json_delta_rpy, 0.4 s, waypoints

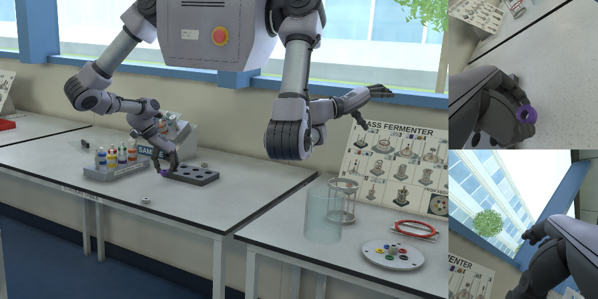R 323 -379 1152, 61 -61 -50, 35 -35 87, 96, tips 15 -12 123, 26 105 124, 5 106 125, -16 106 122, -40 102 103. L 255 344 853, 0 1 -100, -27 96 0, 26, tips 13 -26 124, 22 -67 125, 5 -67 125, -11 -41 60, -27 -37 54. Base. Camera -1190 -620 1425, 86 43 -27, 45 -89 3

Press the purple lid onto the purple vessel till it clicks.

{"right": {"position": {"x": -0.1, "y": 0.4, "z": -0.1}, "rotation": {"roll": 0.0, "pitch": 0.0, "yaw": -0.1}, "thumb": {"thumb_x": 0.0, "thumb_y": 0.1, "thumb_z": 0.0}, "index": {"index_x": 0.0, "index_y": -0.1, "index_z": 0.0}, "middle": {"middle_x": 0.0, "middle_y": -0.1, "middle_z": 0.0}, "ring": {"ring_x": 0.0, "ring_y": -0.1, "ring_z": 0.0}, "little": {"little_x": 0.0, "little_y": -0.1, "little_z": 0.0}}, "left": {"position": {"x": 6.1, "y": 88.5, "z": 50.0}, "rotation": {"roll": -0.5, "pitch": 0.1, "yaw": 2.8}, "grip": 0.12, "thumb": {"thumb_x": 5.3, "thumb_y": -25.6, "thumb_z": -7.9}, "index": {"index_x": -1.0, "index_y": 14.0, "index_z": -4.0}, "middle": {"middle_x": 0.0, "middle_y": 13.0, "middle_z": -5.0}, "ring": {"ring_x": 0.0, "ring_y": -1.0, "ring_z": -3.0}, "little": {"little_x": -0.1, "little_y": -1.3, "little_z": -2.6}}}
